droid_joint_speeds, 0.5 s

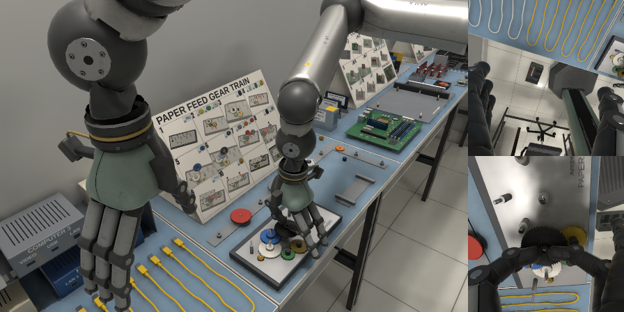R joints 97 9 -112 108 -68 -1 24, 427 0 858, 3 -1 -100, -96 29 -3, 8, tips 0 -16 129, 23 82 143, 0 10 130, -23 91 138. L joints -18 145 18 113 -56 42 -125, 474 341 1120, 0 0 -100, 0 -100 0, 126, tips 0 76 145, 23 -74 147, 0 -74 147, -23 -74 147. Torso joints 728. Base. Camera 233 533 1426, 44 -71 -55, -87 -49 -5

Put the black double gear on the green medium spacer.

[-0.02, 0.00, -0.02, -0.02, 0.02, -0.02, -0.02, 1.00, 0.000, 0.000, 0.000, 0.000, 0.000, 0.000, 0.000, 0.000, 0.000, 0.000, 0.000, 0.000, 0.00, 0.00, 0.00, 0.00, 0.00, 0.00, 0.00, 0.00, 0.000, 0.000, 0.000, 0.000, 0.000, 0.000, 0.000, 0.000, 0.000, 0.000, 0.000, 0.000, 0.000, 0.000, 0.000, 0.000]
